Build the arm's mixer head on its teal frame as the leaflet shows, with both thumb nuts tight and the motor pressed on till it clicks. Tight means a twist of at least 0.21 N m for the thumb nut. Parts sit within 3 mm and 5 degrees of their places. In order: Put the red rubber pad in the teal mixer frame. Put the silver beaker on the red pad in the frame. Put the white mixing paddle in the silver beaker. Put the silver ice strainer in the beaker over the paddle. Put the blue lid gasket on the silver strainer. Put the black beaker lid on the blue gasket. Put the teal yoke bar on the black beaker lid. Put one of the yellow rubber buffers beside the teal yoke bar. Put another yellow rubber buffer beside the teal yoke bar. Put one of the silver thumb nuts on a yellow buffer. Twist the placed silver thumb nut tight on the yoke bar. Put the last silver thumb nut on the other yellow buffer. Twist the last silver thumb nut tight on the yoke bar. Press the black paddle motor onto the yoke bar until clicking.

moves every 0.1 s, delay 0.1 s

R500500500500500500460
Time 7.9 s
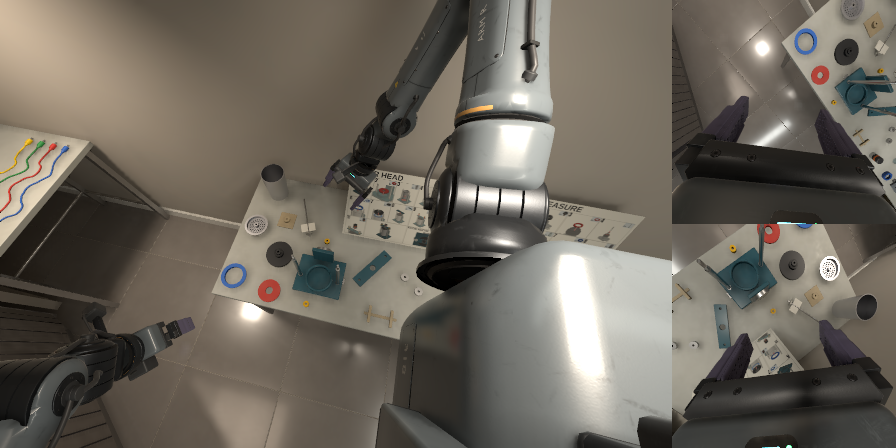C564 R503665357462592494425473561094e551528365 L408656261490596525588496547094e431560177

R490500491500500500460
R474501476500501500460
R464505466499503501500
R462509464498506502464
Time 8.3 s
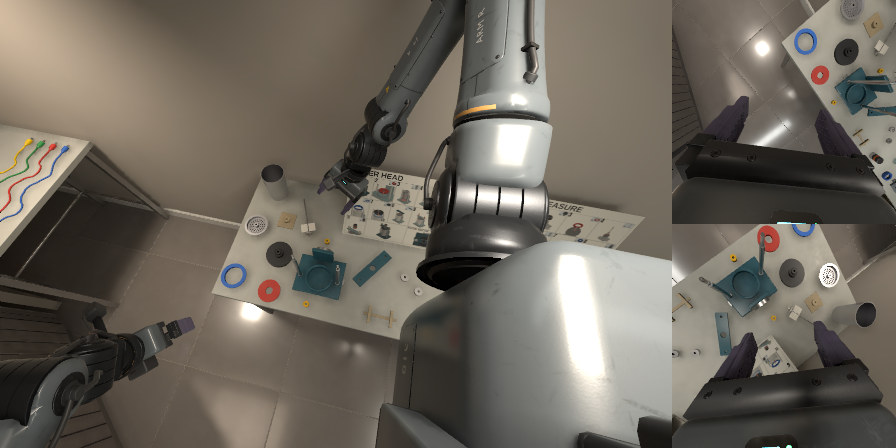C564 R495666350462592494426473562073e551531366 L408656261490596525588496547094e431560177

R463511465497508502500
R463513465496509503500
R464514467496510503500
R467513470496510503500
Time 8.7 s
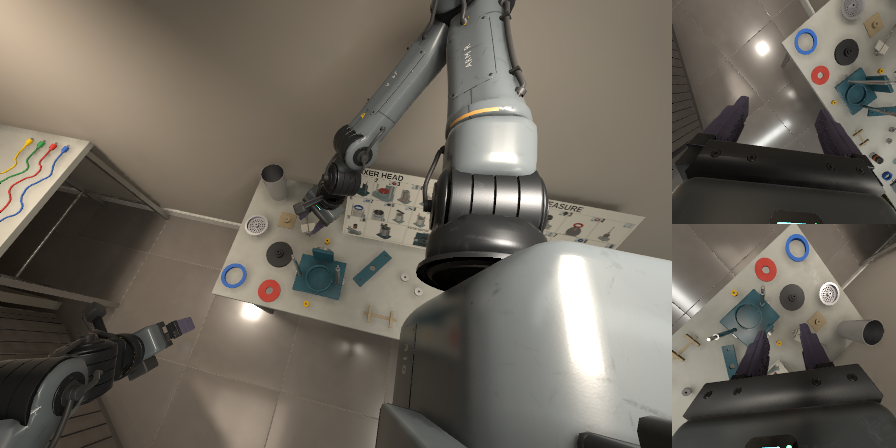C564 R479671334458590494435474572044e552553374 L408656261490596525588496547094e431560177

R467512471497509503500e511590493
R465513468497509503500e498590483
R463515465496510504500e489582476
R464519465495511504500
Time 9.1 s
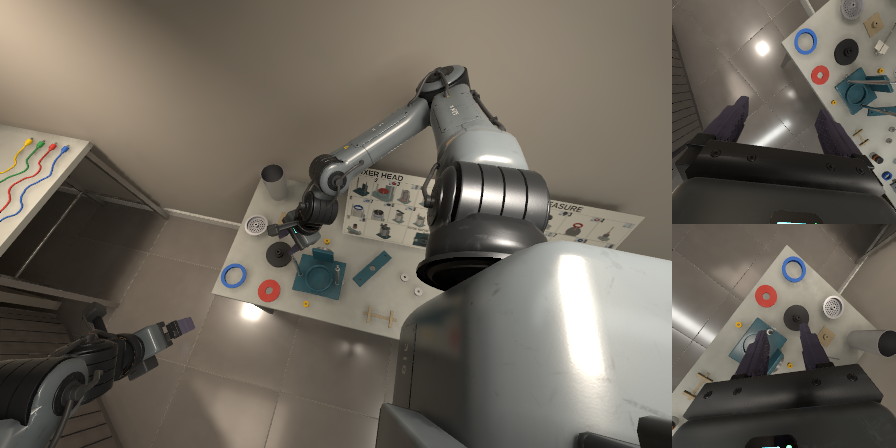C564 R463677321453588496448475582044e556592371 L408656261490596525588496547094e431560177

R465522468495512504500
R467527472495513504500
R471534475495514504500
R475539480494515505500
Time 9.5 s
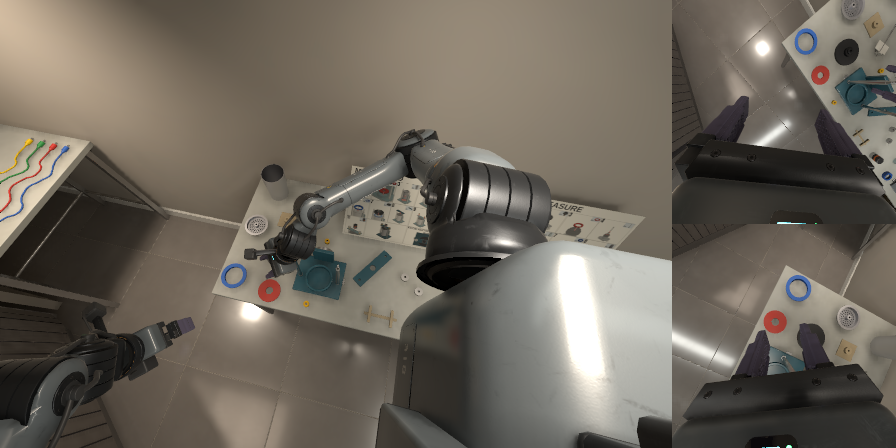C564 R448688307447585499466480592044e549620357 L408656261490596525588496547094e431560177

R480543486494515506500
R484547492495515506500
R487549495494516506500
R489549497494516506500
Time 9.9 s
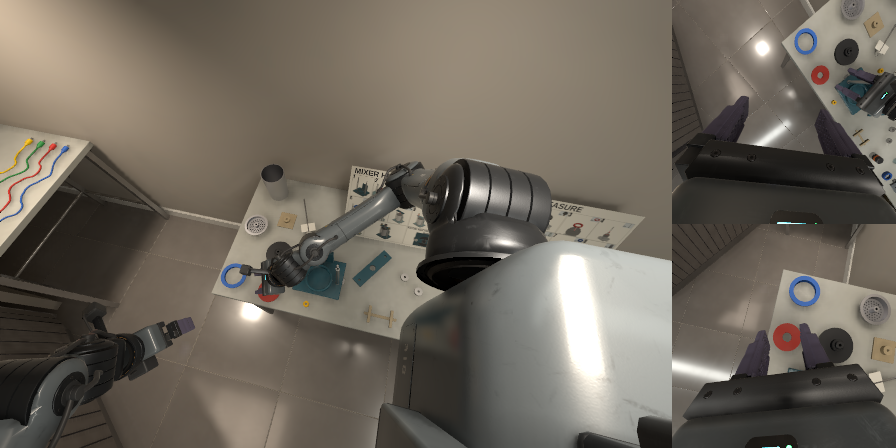C564 R439708301442581504489487599044e545634345 L408656261490596525588496547094e431560177

R491550498495515506500
R491550499495515506500e490522463
R491546500495514505500e490519462
R494536500496511504500
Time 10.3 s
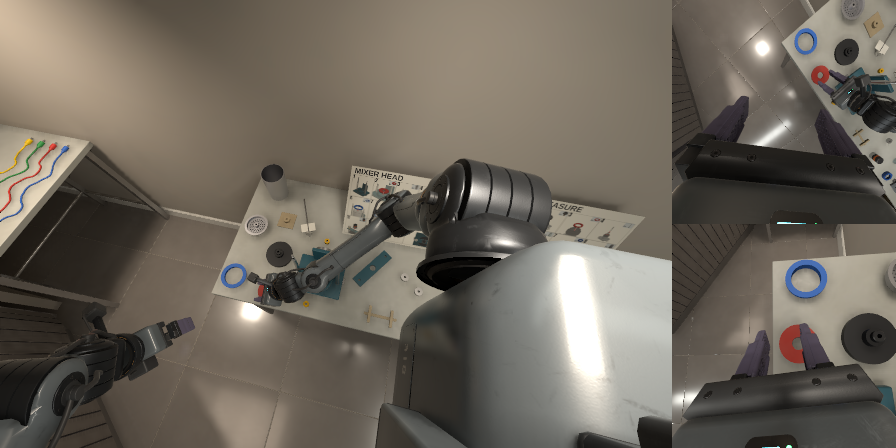C564 R434730299437577511513496599044e540643330 L408656261490596525588496547094e431560177

R496522502498508503500
R500511503
hold
hold
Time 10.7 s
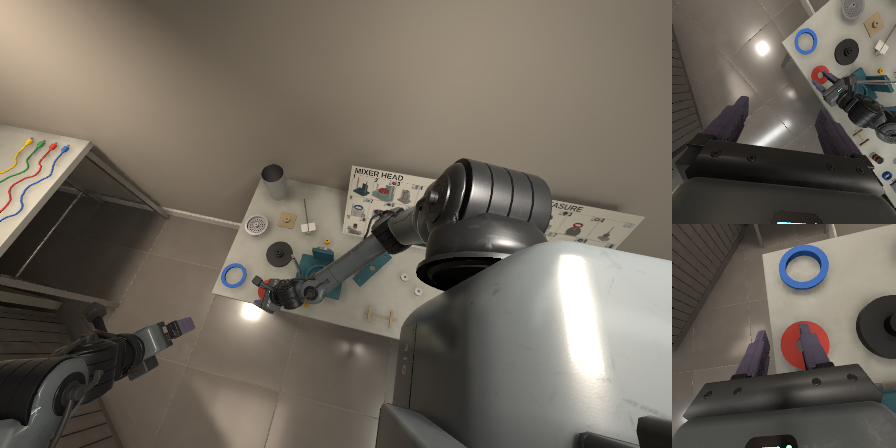C564 R432738299436576515522500597044e537647320 L408656261490596525588496547094e431560177

hold
hold
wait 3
R500513500
R500526500
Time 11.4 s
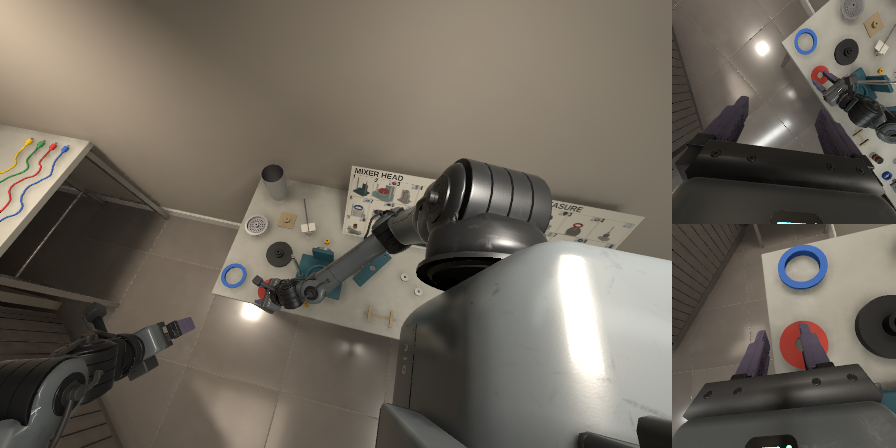C564 R433739299436575515522500597044e537647320 L408656261491596525588496547094e431560177

R500526499499500500500
R500519500
R500511501
hold
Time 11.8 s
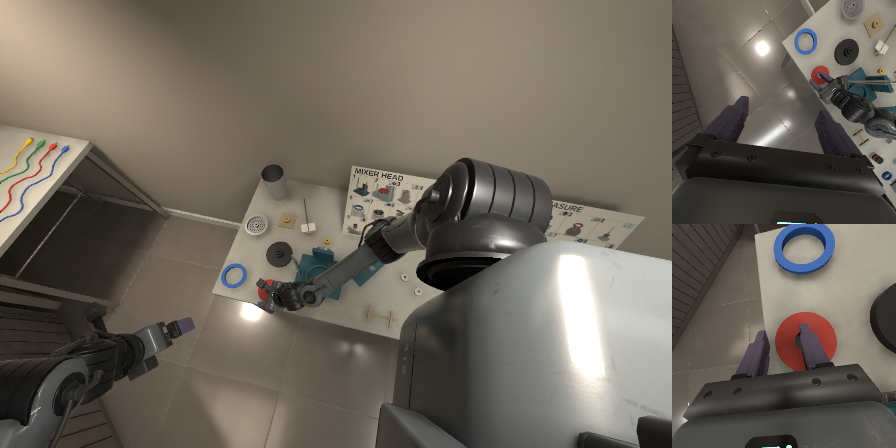C564 R433749299436576514522500597044e532649315 L408656261490596525588496547094e431560177

hold
R500499500500500500481
hold
hold
hold
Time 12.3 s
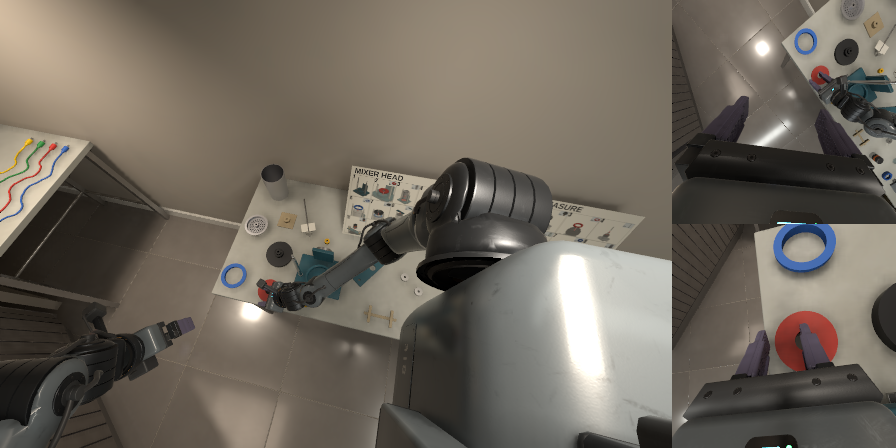C564 R433749299436576514522501597043e532649314 L408656261490596525588496547094e431560177

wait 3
R500500500500500500496
hold
hold
R500486500
R503472499500501500500
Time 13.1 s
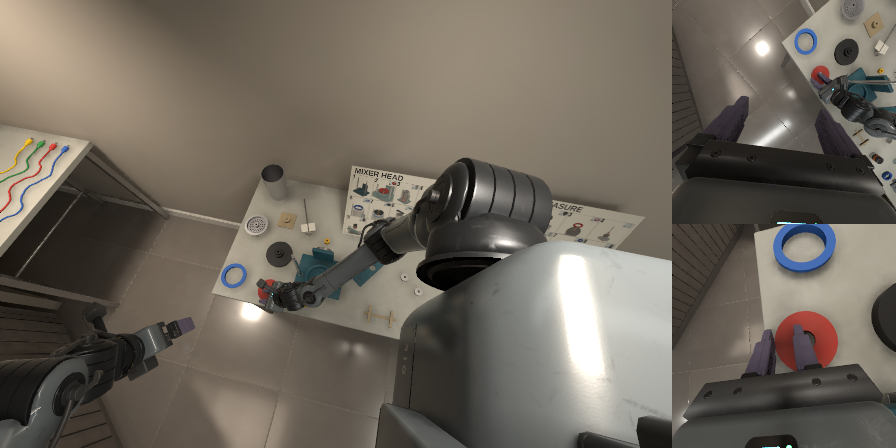C564 R433749299436576514522501597028e532649314 L408656261490596525588496547094e431560177

R520472494500504500500
R538478487500507500500
R550484489500511500500e538500501
R552488497500514500500e537500497
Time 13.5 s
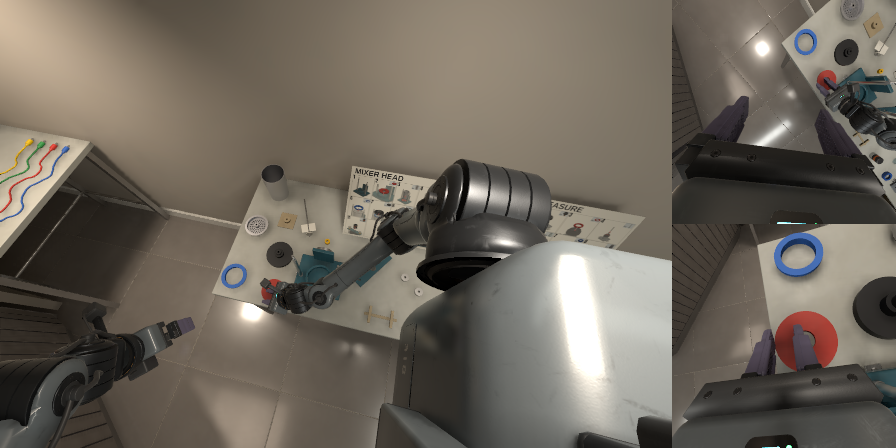C564 R441738296437576518528501596028e542648320 L408656261491596526588496547094e431560177

R553492505500516500500e534498496
R552495512500517500500
R546500524500518500500
R537505535500518500500
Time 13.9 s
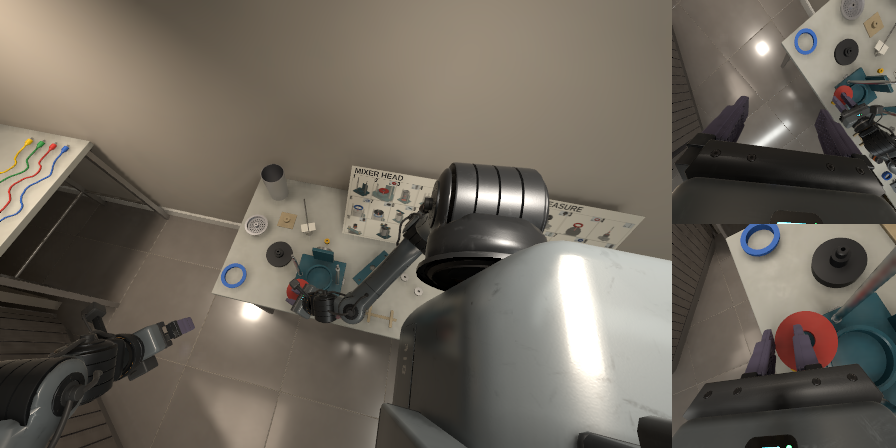C564 R464733298443576531549502587028e558646320 L408656261491596525588496547094e431560177

R526506534500515500500
R518505525500511500500
R509503513501506500500
R503501504
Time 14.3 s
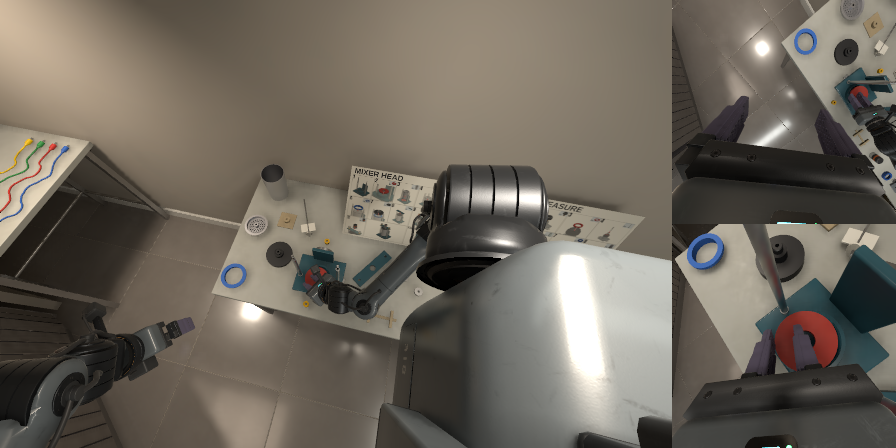C564 R477735311451576542567502574028e564644321 L408656261491596526588496547094e431560177

hold
hold
hold
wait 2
R500500501495500505500
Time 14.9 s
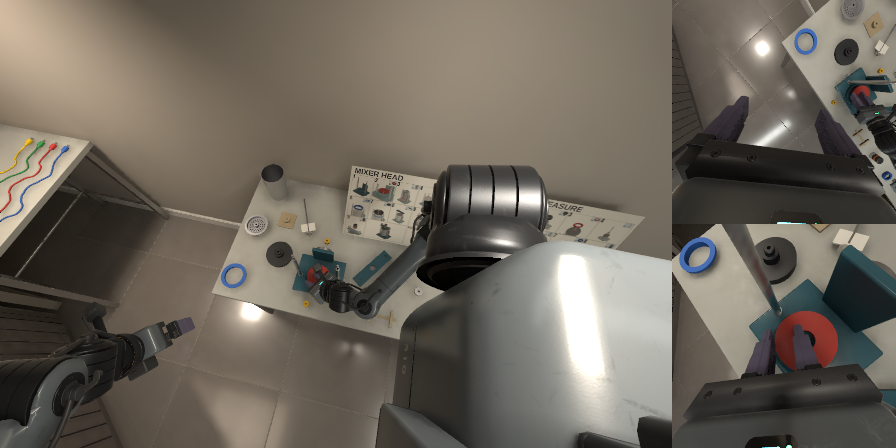C564 R477736312452576544569502573028e565645320 L408656261490596525588496547094e431560177

R500501502490500508500
R502504502491500507500
R502508502493499506500
R504511504495498505500
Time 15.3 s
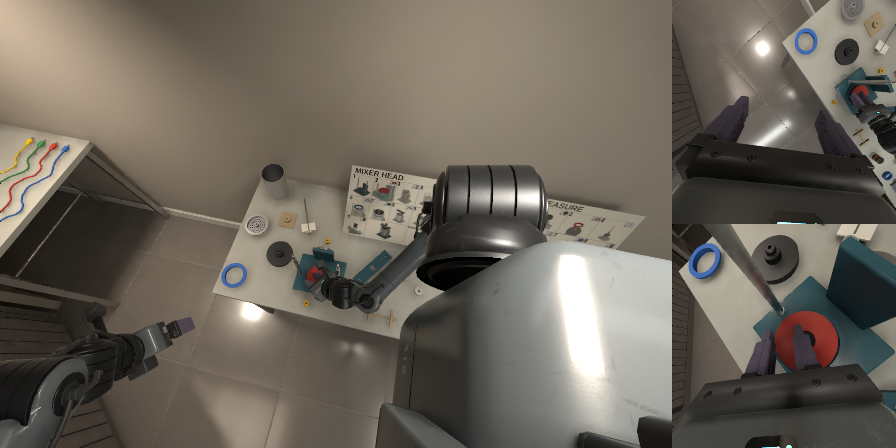C564 R476735307448576538570512571028e566642318 L406655257491596525588496547094e429559173

R504512505
R505509506
hold
hold
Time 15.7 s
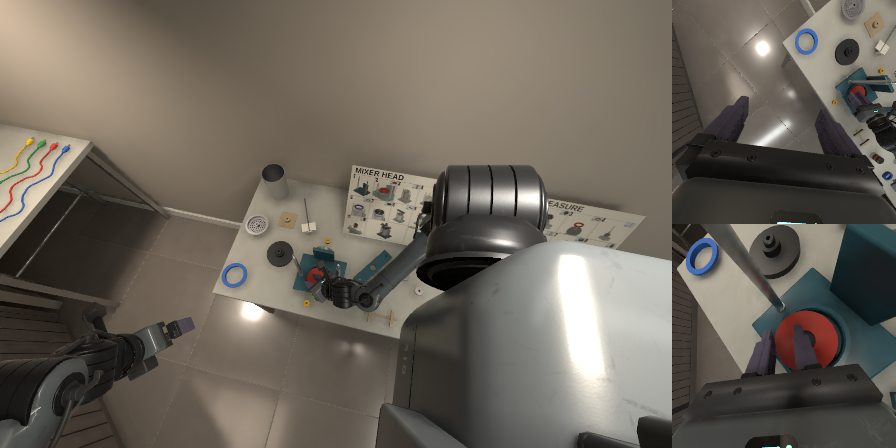C564 R476738307447577537570514570027e566642317 L406655257490596525588496547094e430559173

R502500505498505505500
R500496505498511505500
R500494504499515504500
R502494503500516501500
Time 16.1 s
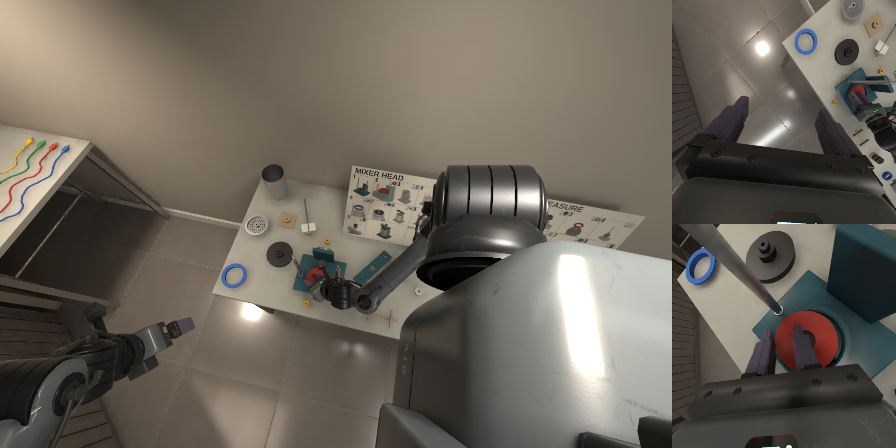C564 R476739312448576540574517564027e566644320 L408656261490596525588496547094e431560177

R501495504500516500500
R500496506500516500500
R501497506500516500500
R501497505500515500500
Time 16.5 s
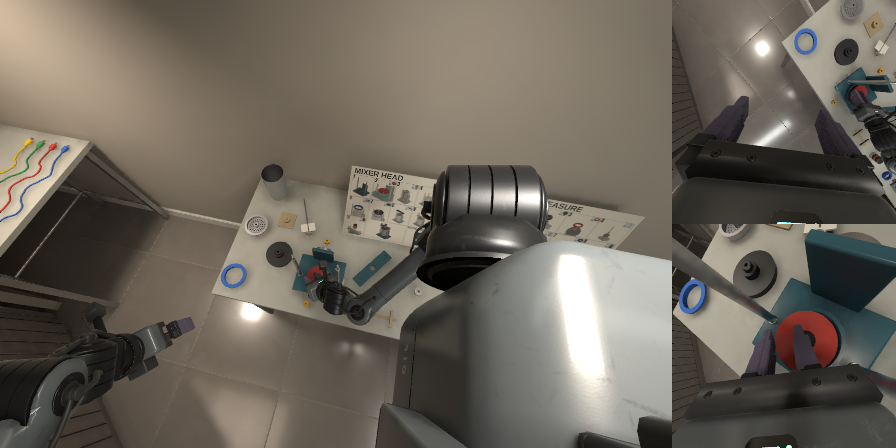C564 R477736314458575551588519544027e564648312 L408656261490596525588496547094e431560177

R501498503500509499500
hold
R500500501501501500500
hold
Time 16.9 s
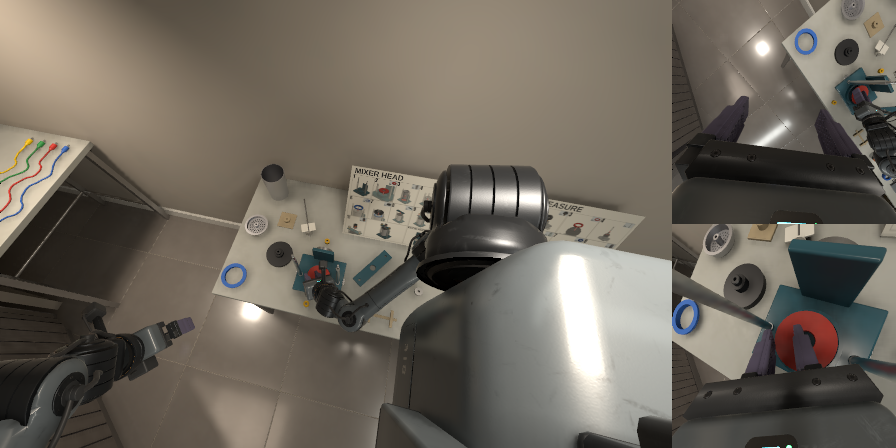C564 R477736316466576556593518532028e561649307 L408656261490596525588496547094e431560177

hold
R501504500
R501509500
R500511500
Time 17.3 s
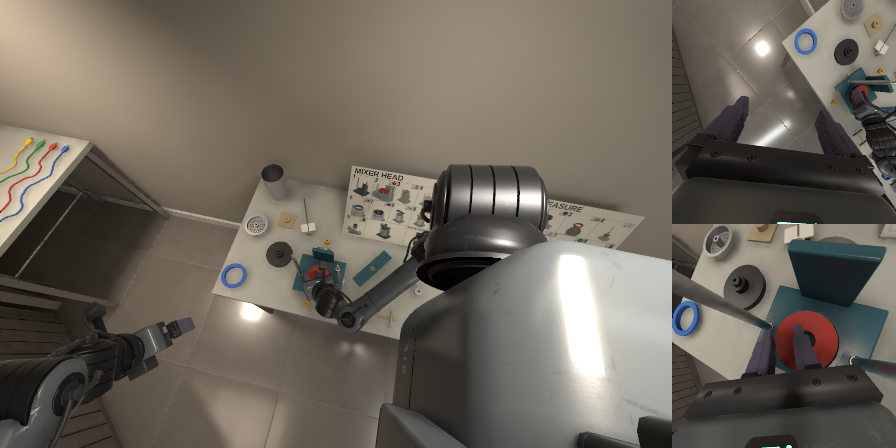C564 R477736316466575557593518531028e560650306 L408656261490596525588496547094e431560177

R500510500
R500506500
hold
hold
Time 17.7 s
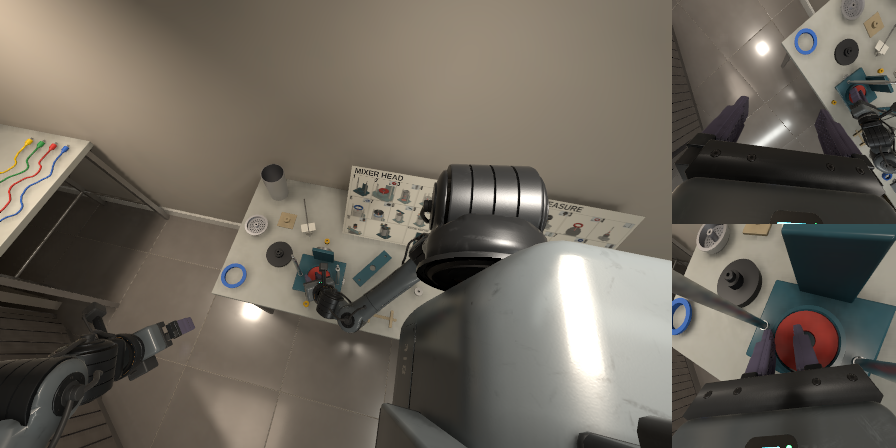C564 R477740316466575557593518531027e559650305 L408656261490596525588496547094e431560177

R500500500499500500510
hold
hold
hold
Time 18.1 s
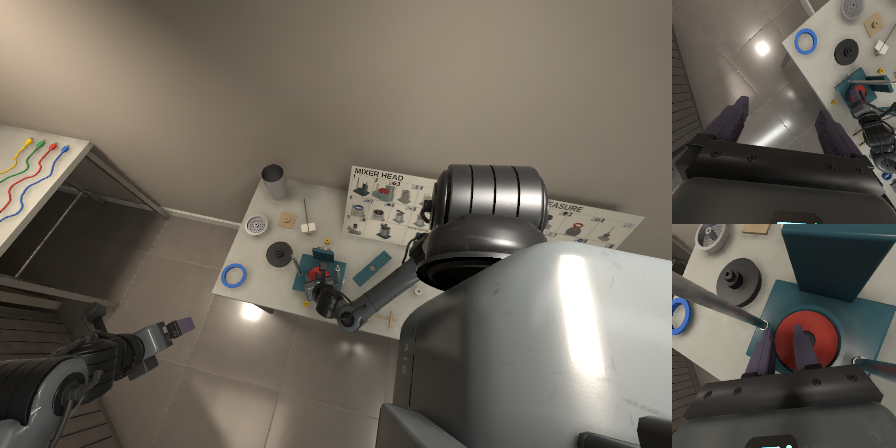C564 R477740316467576556593518531027e559650305 L408656261490596525588496547094e431560177

hold
hold
hold
hold
R500488500
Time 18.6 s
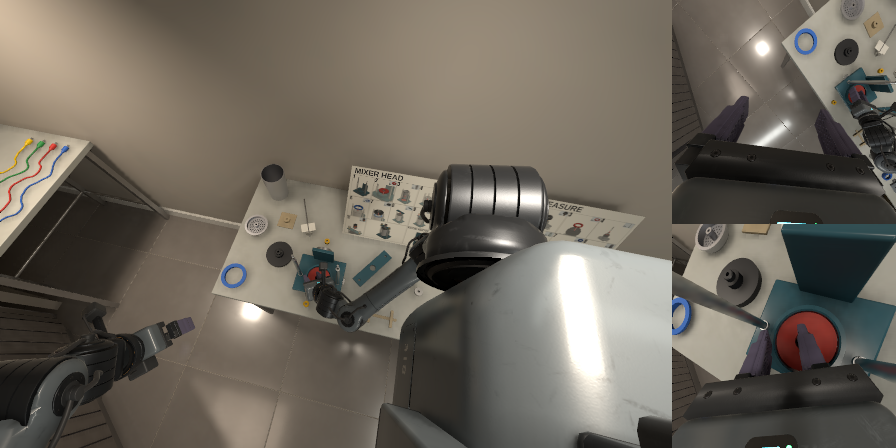C564 R477740316467576556593518531037e559650305 L408656261490596525588496547094e431560177

R497476499
R482471493
R466471486
R457471482
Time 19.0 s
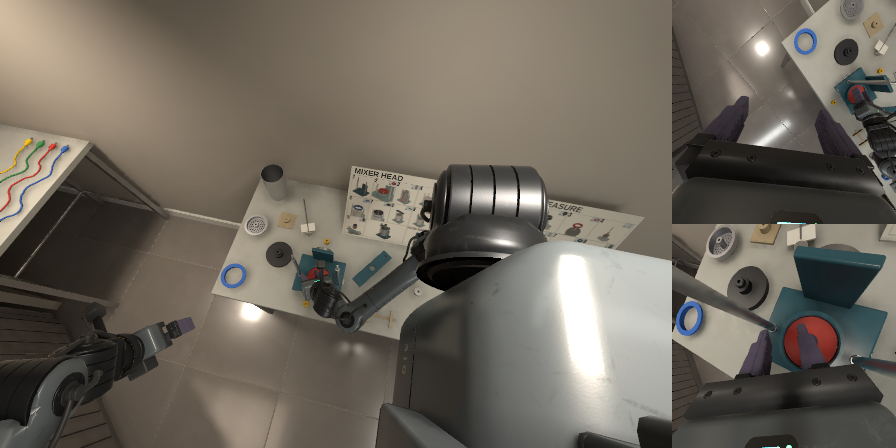C564 R474732315467576556593518531037e559650307 L408656261491596526588496547094e431560177

R458472485500500500500
R458472493
R457472502500499499500
R459475515501498499500
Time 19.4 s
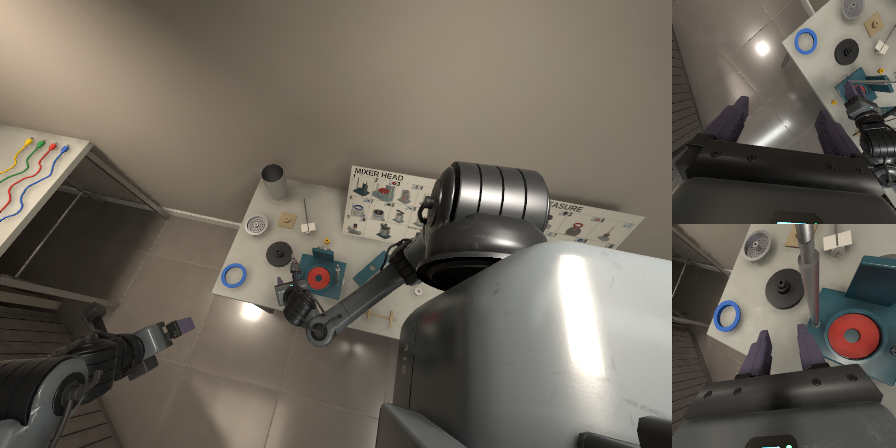C564 R455719309466576556593518531037e545652302 L408656261490596525588496547094e431560177

R464479528501497499500
R472484539501496499500
R478487546501496499500
R483491548501496499500
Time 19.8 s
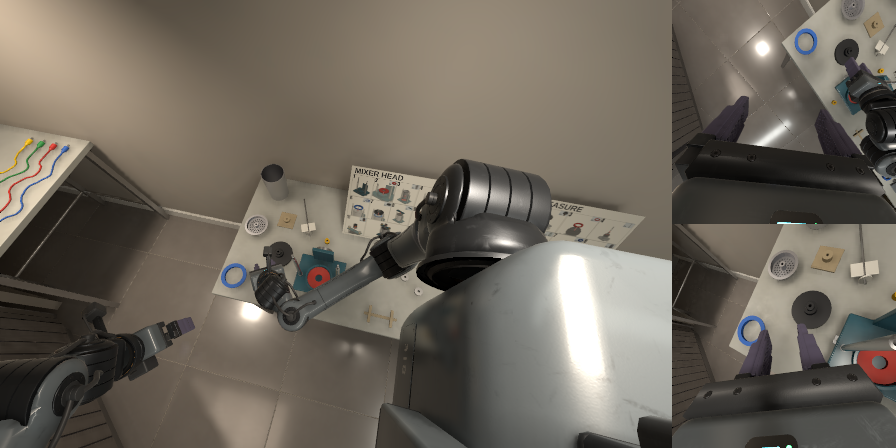C564 R439710320465576555592516536037e535651307 L407656261490596525588496547094e431560177

R484492549501496499500e505496516
R485493550501496499500e503497511
R485493550500496499500
R485493550500496499500
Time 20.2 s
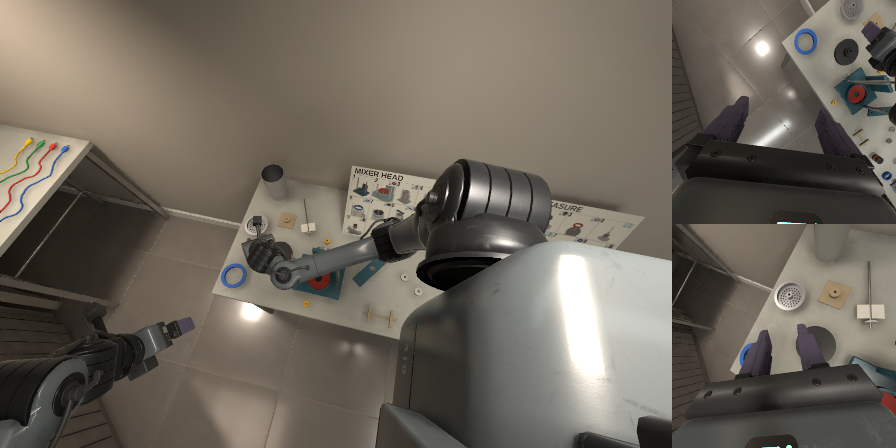C564 R432706342464576555590513541037e536649315 L408656261490596525588496547094e431560177

R485493550501496499500
R484493549501496499500
R485493549501496499500e485495507
R485493550501496499500e482494508
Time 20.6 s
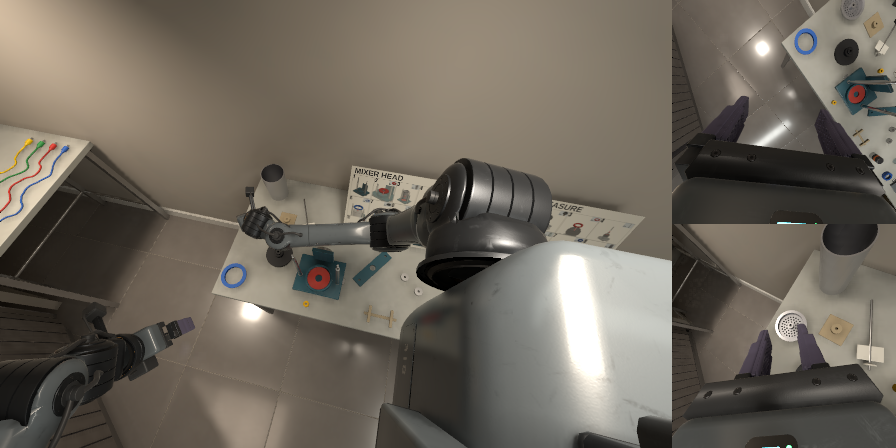C564 R425703364463576553588511546037e532647320 L408656261490596525588496547094e431560177

R487495549501495499500e482492513
R494497551502492498500e487490517
R502501551502489496500e493488520
R512506549503487495500e499488523
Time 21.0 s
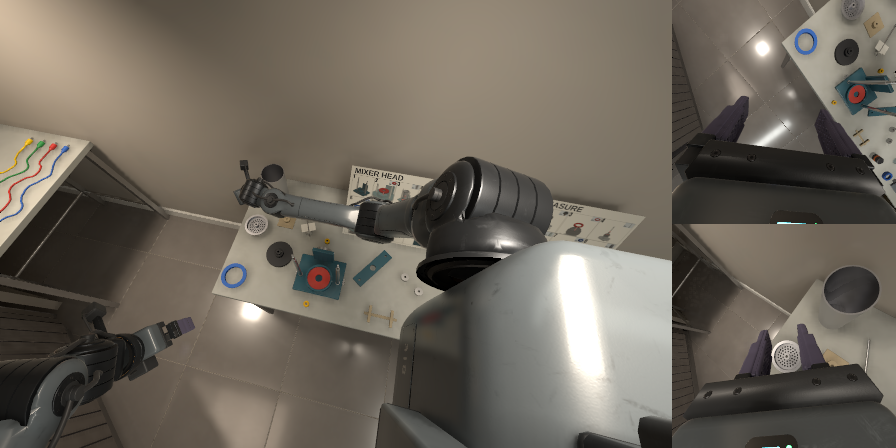C564 R420701387460576552584507554037e524643325 L408656261490596525588496547094e431560177

R517509545504485495500e504488523
R517509535503487496500
R512505524502491497500
R505502512501495499500
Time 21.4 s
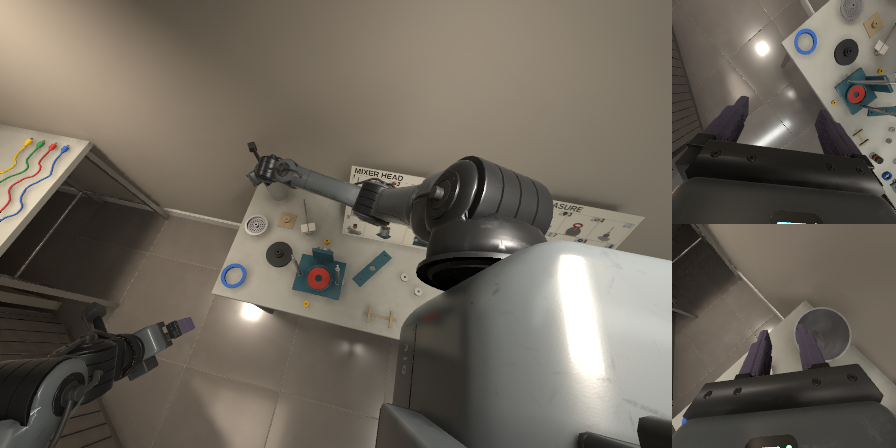C564 R426704406456577547571499570037e524638335 L408656261491596526588496547094e431560177

R502501503
hold
hold
hold
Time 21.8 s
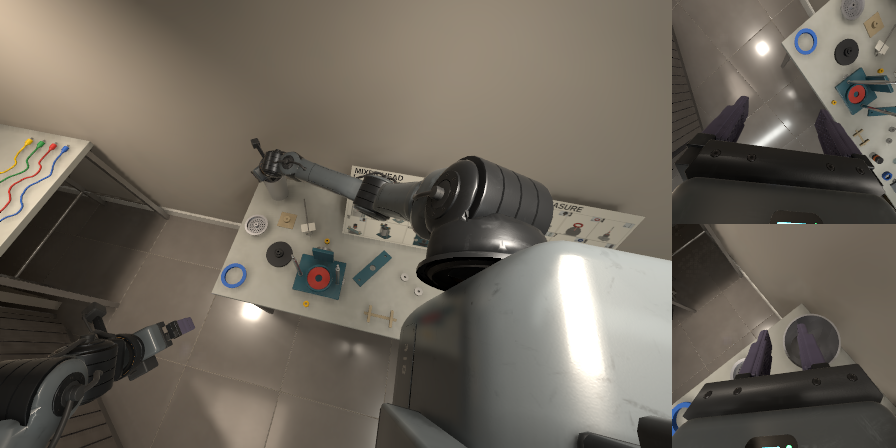C564 R427705409454576545568497573037e525637337 L408656261490596525588496547094e431560177

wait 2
R499515500500500499500
R498528500
R498526499
R500519500
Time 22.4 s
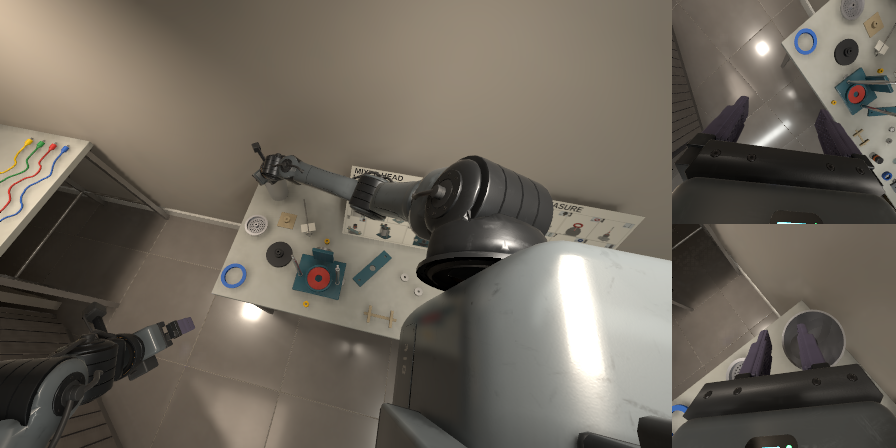C564 R427711409455577545568497573037e521636337 L408656261490596525588496547094e431560177

R501516501
R500515500
R500509499
hold
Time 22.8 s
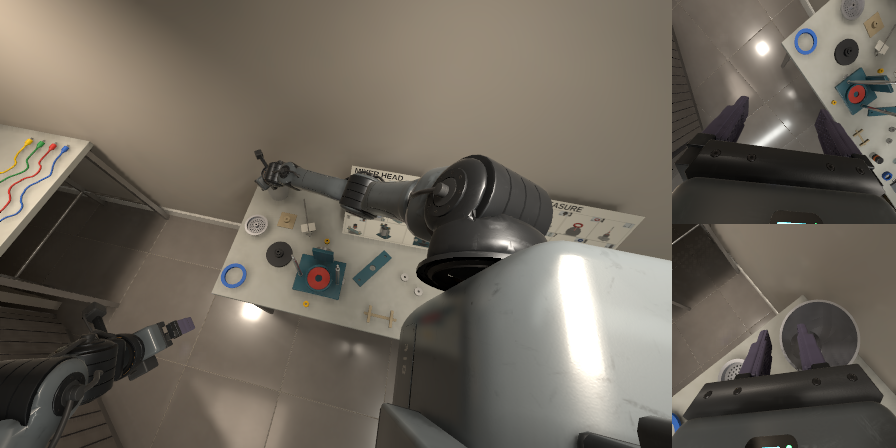C564 R427719409455577545568497573037e516634337 L408656261490596525588496547094e431560177

hold
R500501500500500500496
hold
R500500500
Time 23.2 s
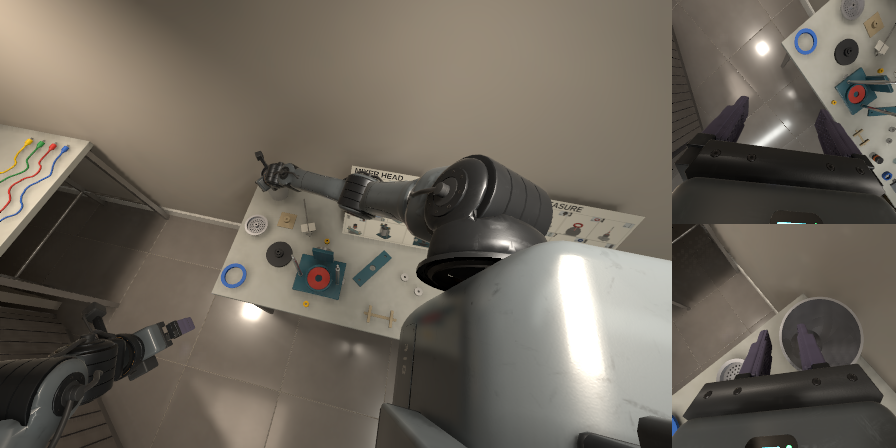C564 R427720409455577545568497573037e515634336 L408656261490596525588496547094e431560177

R501500500500500500496
hold
R500500500500500500496
hold
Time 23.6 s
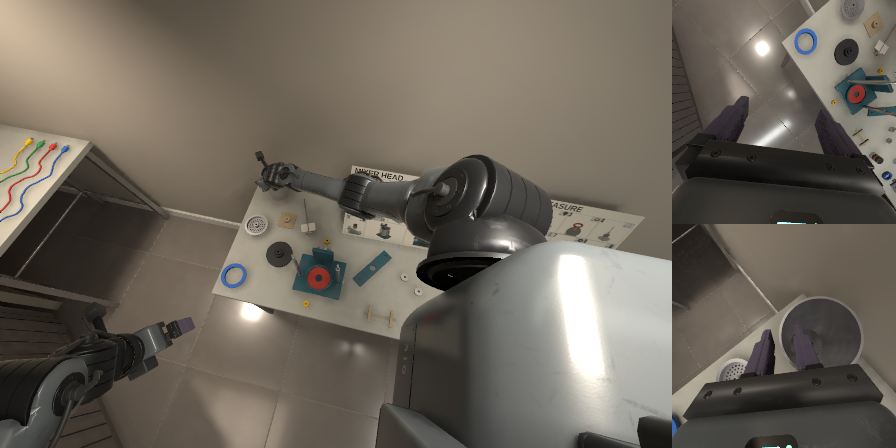C564 R427720409455577545568497573029e515634336 L408656261491596525588496547094e431560177

R500499500500500500496
R500500500
R500500500500500500496
hold
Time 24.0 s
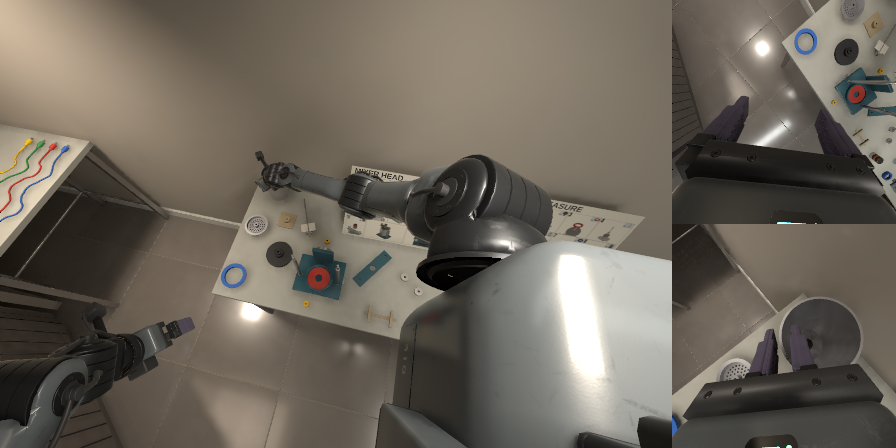C564 R427720409455577545568497573021e515634336 L408656261491596525588496547094e431560177

R500500500500500500496
hold
R500500500500500500496
hold
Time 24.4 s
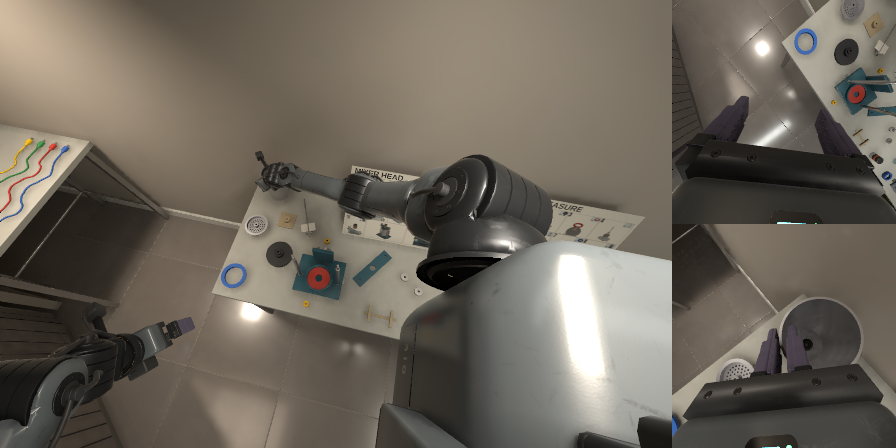C564 R427720409455577545568497573013e515634336 L408656261490596525588496547094e431560177

R500500500500500500497
hold
hold
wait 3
Re500497505
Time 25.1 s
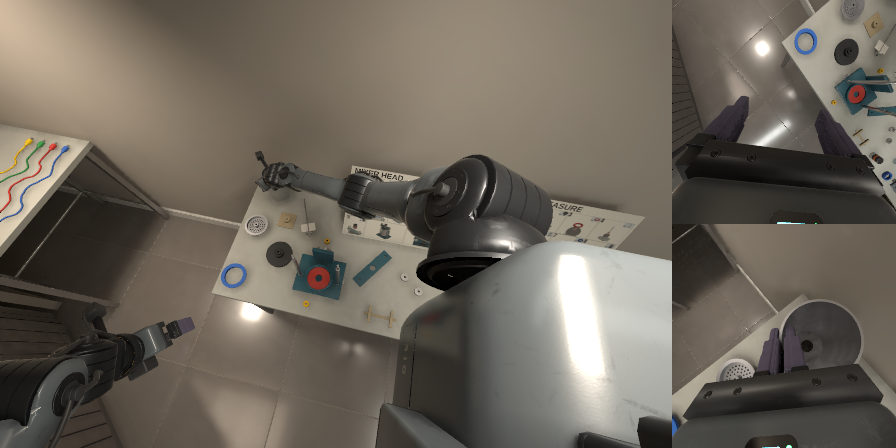C564 R427720409455577546568497573009e515634336 L408656261490596525588496547094e431560177

Re501494510
Re502492511
Re501492511
Re500492511
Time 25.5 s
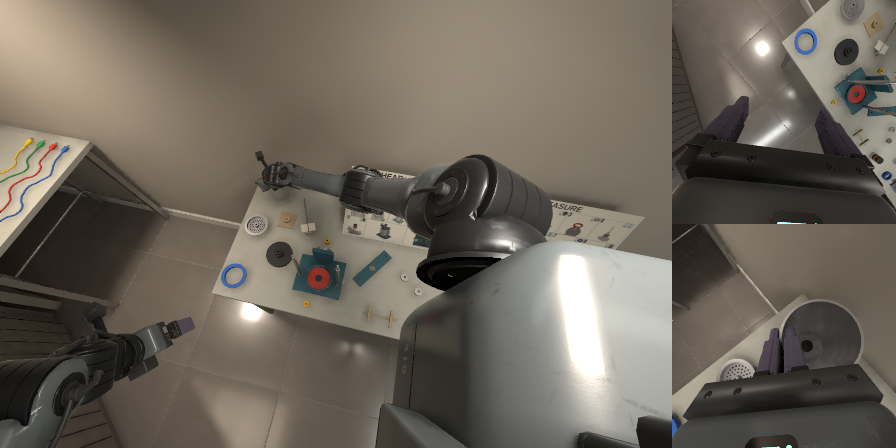C564 R427720409455577545568497573009e516632340 L408656261491596525588496547094e431560177

Re500492511
Re499492510
Re498492509
Re497491509
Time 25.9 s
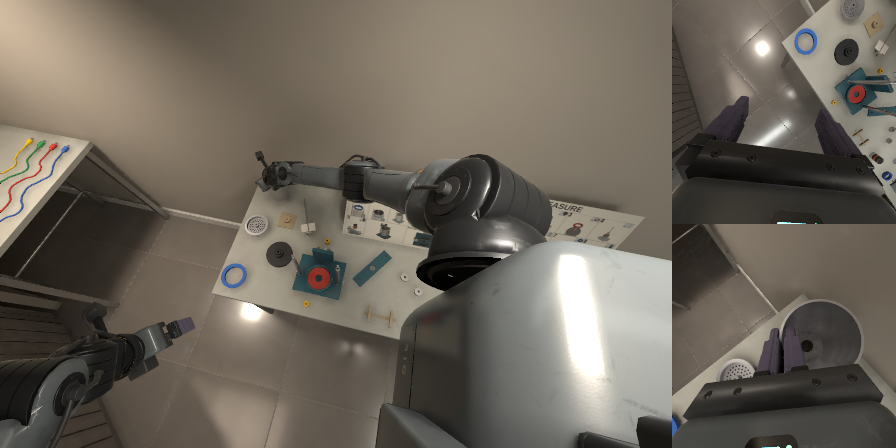C564 R427720409455577545568497573009e516628344 L408656261491596525588496547094e431560177

Re498491509
Re497492507
R500499500e497492507
R500487500e508490515
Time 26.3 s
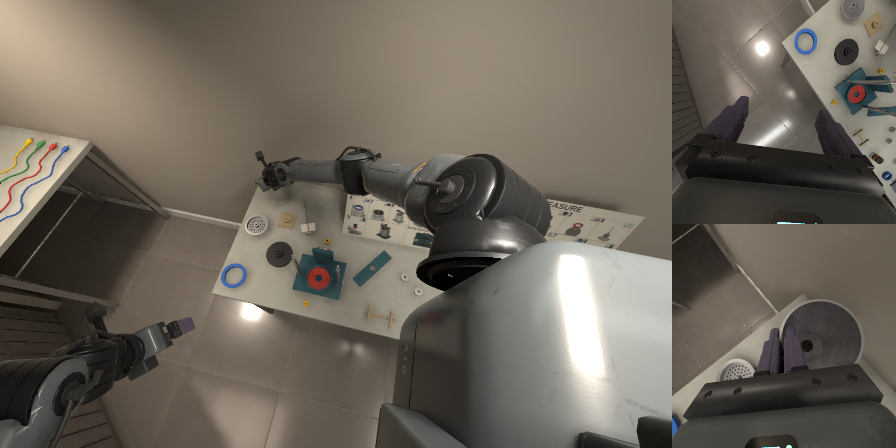C564 R427720409455577545568497573009e515624348 L408656261490596525588496547094e431560177

R501473498500500499500
R507470486
R514474468501500500500
R520478456
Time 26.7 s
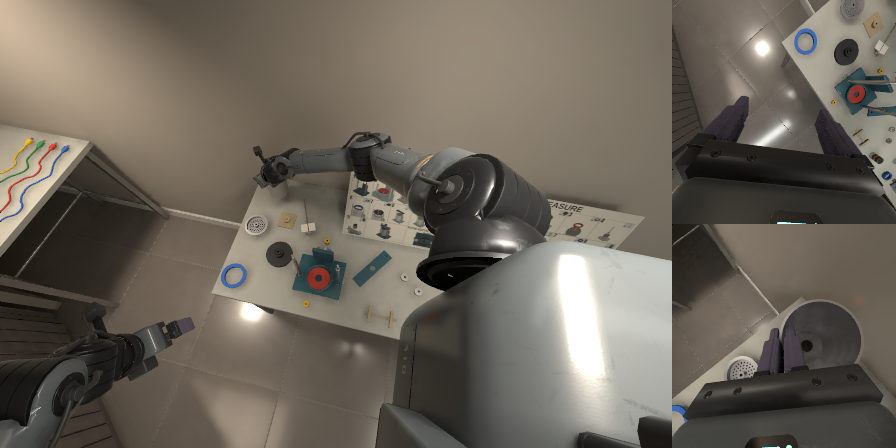C564 R428711406456577545568496573009e523619356 L407656261490596526588496547094e431560177

R522479456
R522479457
R522480456
R522480456
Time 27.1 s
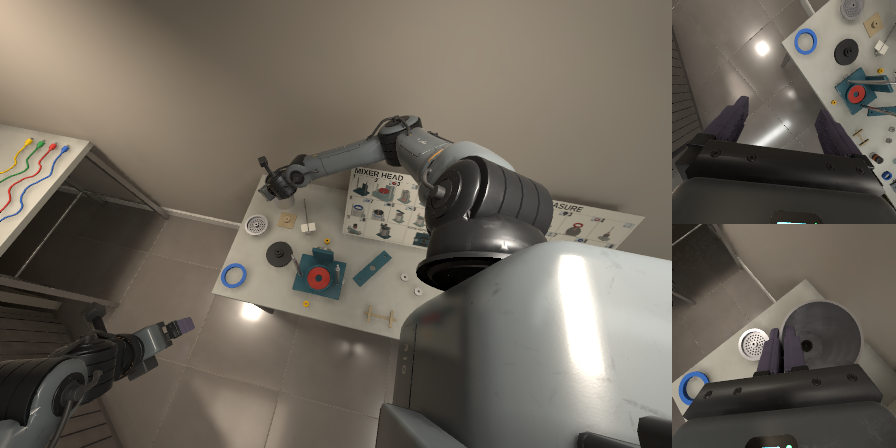C564 R438702386456577546568496573009e540613362 L408656261491596526588496547094e431560177

R522480456
R522480456
R522481456
R523480456
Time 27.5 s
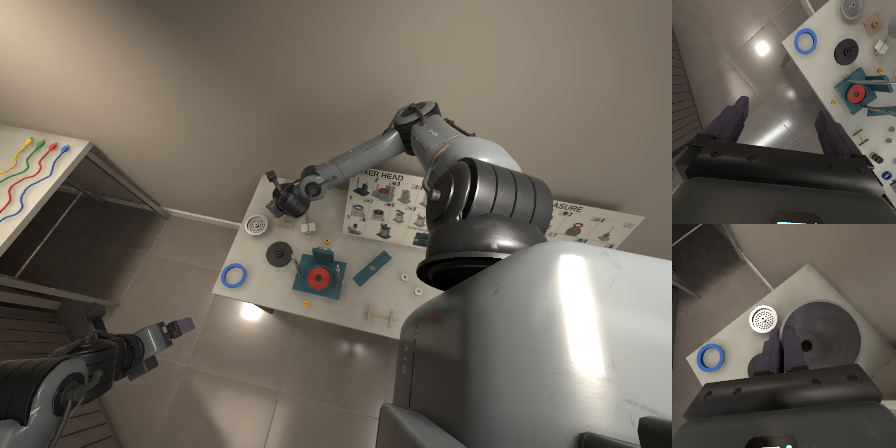C564 R449694366456577546568496573009e548608365 L408656261491596525588496547094e431560177

R523480456
R522480456
R522481455
R521482458
